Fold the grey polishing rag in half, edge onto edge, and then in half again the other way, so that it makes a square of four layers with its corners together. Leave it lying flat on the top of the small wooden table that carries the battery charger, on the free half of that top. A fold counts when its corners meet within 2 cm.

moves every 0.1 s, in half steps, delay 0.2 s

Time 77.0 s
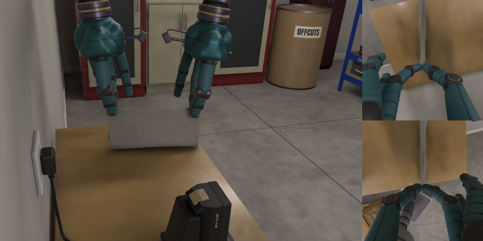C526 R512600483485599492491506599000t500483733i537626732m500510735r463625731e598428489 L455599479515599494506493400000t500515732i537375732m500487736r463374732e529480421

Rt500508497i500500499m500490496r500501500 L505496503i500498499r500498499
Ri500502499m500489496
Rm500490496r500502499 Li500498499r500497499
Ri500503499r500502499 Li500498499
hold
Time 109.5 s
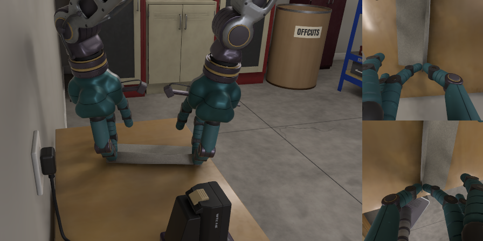C526 R515624458484598514491485598000t500483733i537628730m500511735r463628731e591446442 L457623458514598516505515401000t500515732i537372730m500487736r463371731e524482388

Rt500488499i500526485m500513499r500522487 Lt500514499i500478487m500489498r500478487
Rt500482499i500526484m500522499r500529482 Lt500521500i500473482m500480499r500472482
Rt500483500i500521485m500521500r500525482 Lt500519500i500479485m500480500r500476483
Ri500513489 Lt500511500i500485489r500485488
Li500492493m500496500
hold
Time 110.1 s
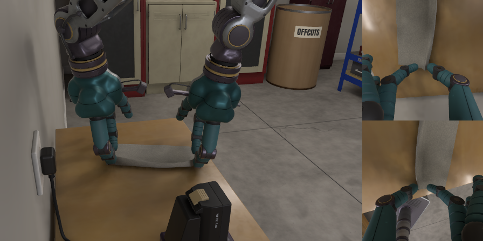C526 R515624458484598514491485598032t500468732i537657713m500529734r463658712e591446442 L457623458514598516505515401033t500532732i537344713m500471734r463343712e524482388

hold
R502496499
L504494501
R504494499
L502494499
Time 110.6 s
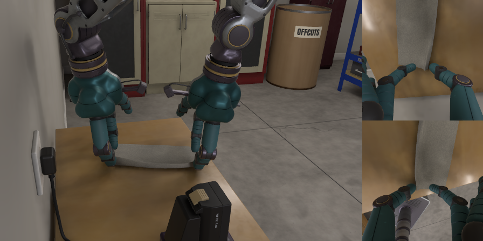C526 R514624457484598514491485598041t500464732i537664706m500534734r463664707e591446442 L457623458514598516505515401042t500536732i537336706m500466734r463336707e524482388

L502494499
R502494499 L504492499
R501488498 L503486497
R503478495 L503478495
R504470493 L502470493
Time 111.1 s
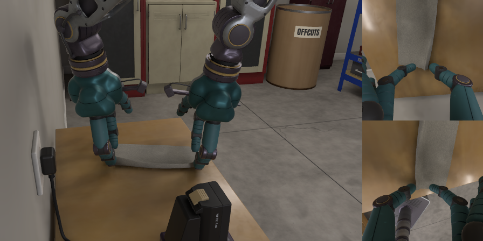C526 R515623457484598514491485598041t500464732i537664706m500534734r463664707e591445442 L457622458514598516505515401042t500536732i537336706m500466734r463336707e524481388

R504468491 L504466493
R502472493 L504472493
R501480498 L505480495
R501484504499502498500 L503488497500502500500
R501484510499508498500 L503490497499508502500
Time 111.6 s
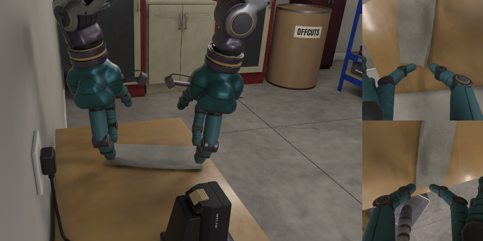C526 R515617455484598514491485598041t500464732i537664706m500534734r463664707e594441441 L457616456514598516505515401042t500536732i537336706m500466734r463336706e526477386

R501476518499514496500 L504490493499516502500
R501468527498520494500 L507486488497522505500
R500460537496528495500 L508484483498528507500
R500454546496532493500 L509482481498532507500
R497448551494532493500 L508480475496534507500
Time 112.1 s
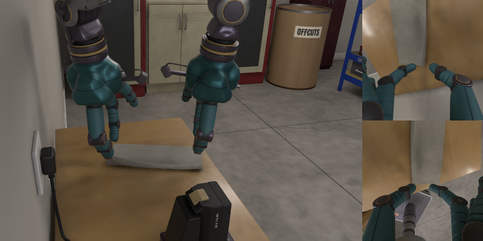C526 R514611460489598515503486599041t500464732i537664706m500534734r463664707e595439443 L458614453513598513491514401042t500536732i537336706m500466734r463336706e526474385

R498448552494532493500 L506480471496536509500
R497450557496534493500 L508480469498536509500e505492474
R497452555496532493500 L507482465500536508500
R496458553494532493500 L507484465500534506500
R497468549492532494500 L507488467500534506500
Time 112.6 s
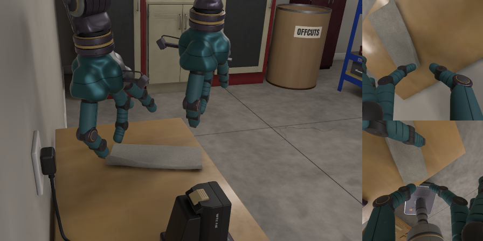C526 R514599473499599512533489594041t500464732i537664706m500534734r463664707e596435452 L459609446508599508458510410042t500536732i537336706m500466734r463336706e529468380

R493480543492532494500 L509490475500534508500
R491490536495532495500 L513494478502534508500
R488500524493532496500 L514496484502534508500
R483510513493532498500 L517500487504536507500
R478520510493532498500 L520504498504536507500
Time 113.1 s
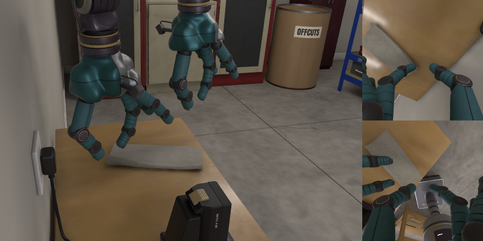C526 R511593484507600503562493578041t500464732i537664706m500534734r463664707e592437463 L461608437502600507428506431042t500536732i537336706m500466734r463336706e532463370

R474526503491532498500 L524506506504534507500
R466532499492532500500 L532508518505534505500
R462538492492532500500 L536508525505534505500
R458540485490532503500 L540508532506536507500
R456540483490530503500 L544510540508536506500
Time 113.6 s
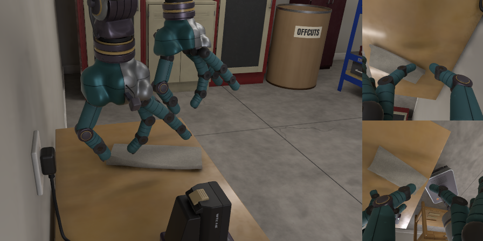C526 R504600485510599494581495558041t500464732i537664706m500534734r463664707e585446466 L466611439499599510410503457042t500536732i537336706m500466734r463336706e533462365

R456538483491530505500 L545508543507536504500
R458536483491532505500 L545508541507536504500e493524490
R460530484491532507500 L542506540507536502500e492530486
R465524487491530507500 L539506537509534502500
R472518487491526507500 L531502535509530502500
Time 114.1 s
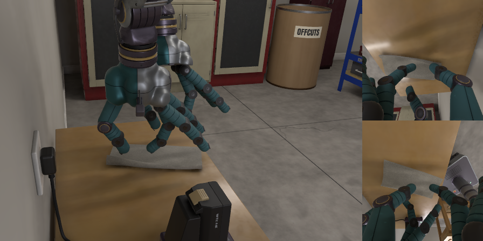C526 R492611480508598484595497531041t500464732i537664706m500534734r463664707e577462470 L477614450498599516400499490042t500536732i537336706m500466734r463336706e534462364

R476514490493522506500 L526502528506524500500
R484508494495516505500 L519500517506516500500
R493502496497508505500 L513500509504508499500
R499498498 L507496504
hold
